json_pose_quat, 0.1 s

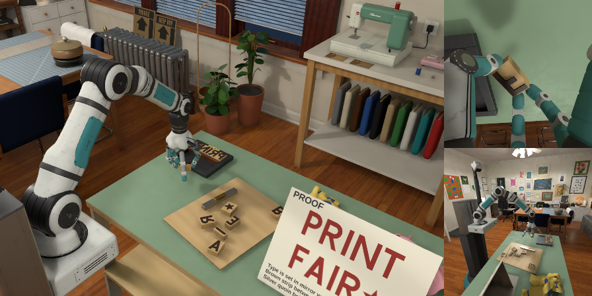R 639 113 85, 0 0 -100, -51 86 0, 41, tips 0 -46 148, 112 -36 129, 11 16 148, -11 16 148, -110 -35 130. Base. Camera -299 -827 1044, 65 52 -56, 63 -78 1
{"arm": {"position": [0.639, 0.113, 0.085], "rotation": [0.001, -0.264, 0.964, -0.001], "gripper": 0.041, "thumb": [0.000, -0.046, 0.148], "index": [0.112, -0.036, 0.129], "middle": [0.011, 0.016, 0.148], "ring": [-0.011, 0.016, 0.148], "little": [-0.110, -0.035, 0.130]}, "base": [0.000, 0.000, 0.000]}

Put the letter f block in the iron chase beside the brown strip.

{"arm": {"position": [0.665, 0.107, 0.085], "rotation": [0.004, -0.049, 0.999, -0.001], "gripper": 0.023, "thumb": [0.000, -0.030, 0.147], "index": [0.111, -0.036, 0.130], "middle": [0.005, 0.004, 0.141], "ring": [-0.005, 0.004, 0.142], "little": [-0.112, -0.036, 0.129]}}
